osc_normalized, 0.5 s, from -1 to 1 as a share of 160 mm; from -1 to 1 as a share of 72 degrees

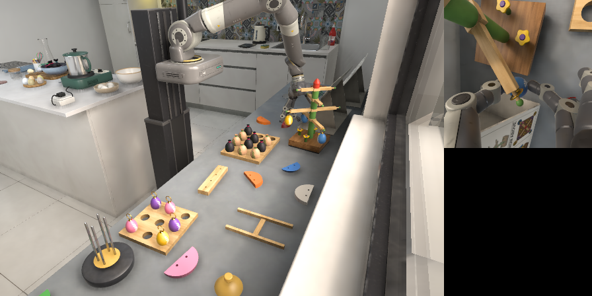R 529 305 899, 30 -22 -93, -95 -5 -30, 32, tips 0 -29 176, 30 105 171, 0 26 178, -30 106 171. Base. Camera 840 -1044 1451, -45 76 -48, 87 49 -3

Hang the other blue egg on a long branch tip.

[0.000, 0.000, 0.000, 0.000, 0.000, 0.000, 0.34, 0.000, -0.088, 0.000, 0.000, 0.054, -0.034, 0.000, 0.088, 0.001, 0.000, 0.058, -0.038, 0.000, 0.000, 0.000]
